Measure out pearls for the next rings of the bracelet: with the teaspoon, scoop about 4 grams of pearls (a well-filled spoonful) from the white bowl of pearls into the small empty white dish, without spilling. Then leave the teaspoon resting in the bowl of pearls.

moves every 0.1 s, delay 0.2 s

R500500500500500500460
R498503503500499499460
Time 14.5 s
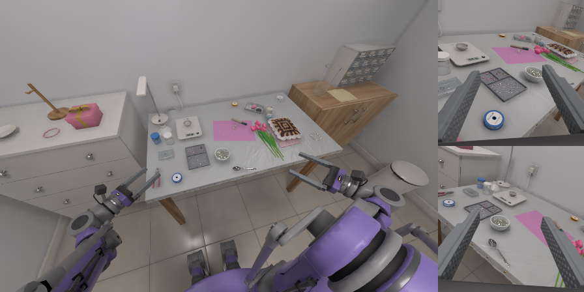C550 R573618327424514564562485577080e544557251 L432634326551512585584470454080e453557229

R494508508499498498460
R488517516498496497463
R482527525496494495500
R478534531495492494500
R476537532495490493500
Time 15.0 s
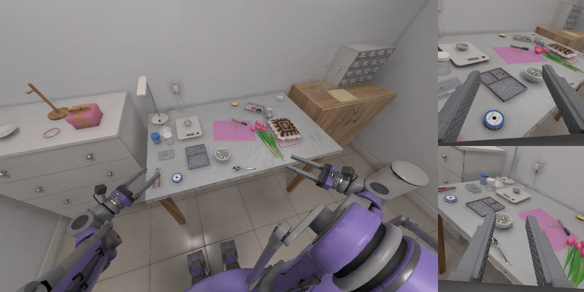C550 R567627335421521557555485582031e547557254 L432634327551512585584470454080e453557229

R476539532495490492500
R476541531494489491500
R476542529493489490500
R477544527493488490500
R478544524493487490500
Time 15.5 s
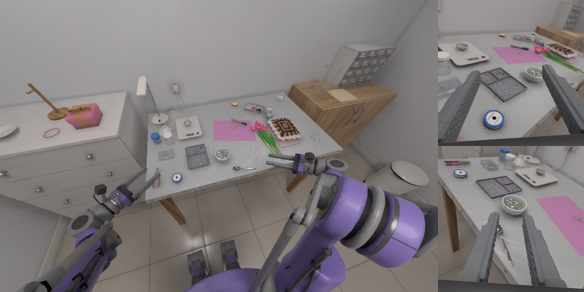C550 R555646350416536540537487592031e555562268 L432634326551512585584470454080e453557229

R480544521493487489500
R483543516493487489500
R485541511493487489500
R488535506494488490500
R492528502495490492500
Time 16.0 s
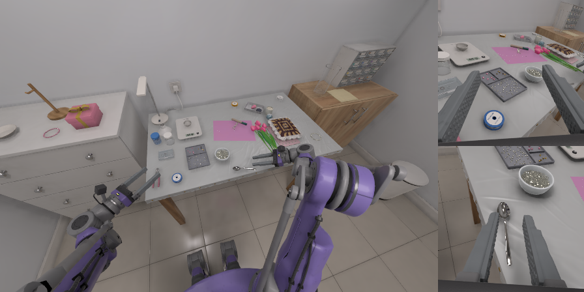C550 R545669360418555513512494599031e559572284 L432634326551512585584470454080e453557229

R496519500496493494500
R498512500498496496500
R499506500499498498500
R499502500
hold
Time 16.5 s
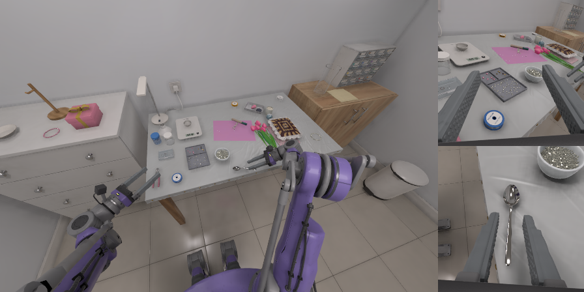C550 R542679361423563500500500600031e558577290 L432634326551512585584470454080e453557229

hold
R500501500500500500488
R500503500
R499505500
R499505500
R499506500
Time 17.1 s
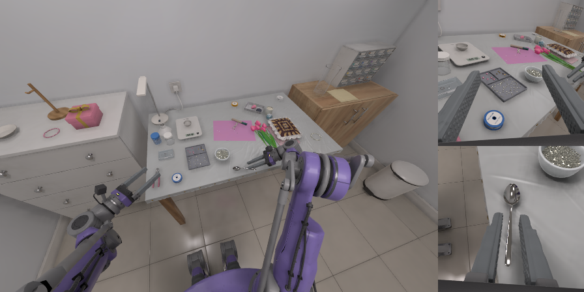C550 R542680361423563500500500600019e558577291 L432634326551512585584470454080e453557229

R499506500500499499500
R499506500
R500506500
R500506500
R499505500
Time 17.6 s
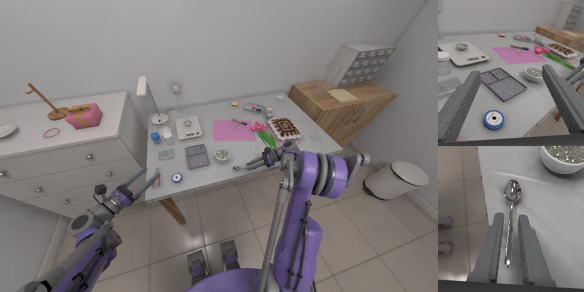C550 R542683361423564499499500600019e559579293 L432634326551512585584470454080e453557229

R498505500
R499506500
R499506500
R499506500
R499506500
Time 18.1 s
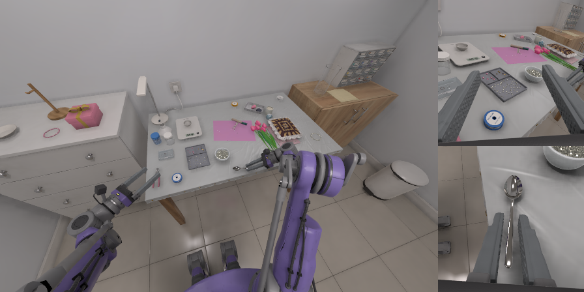C550 R541686361423564499499500600019e559580294 L432634326551512585584470454080e453557229

R500506500
R500500500
hold
hold
hold
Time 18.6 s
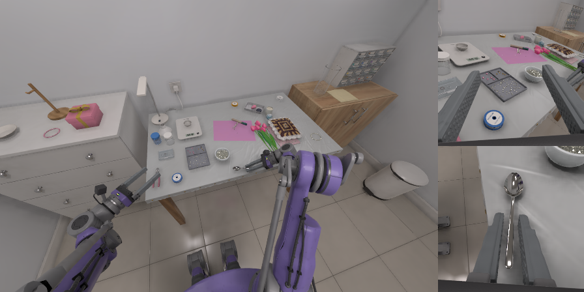C550 R541687361423564499499500600019e559581294 L432634326551512585584470454080e453557229

hold
hold
R500500500500500500496
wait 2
R500500500500500500496
hold
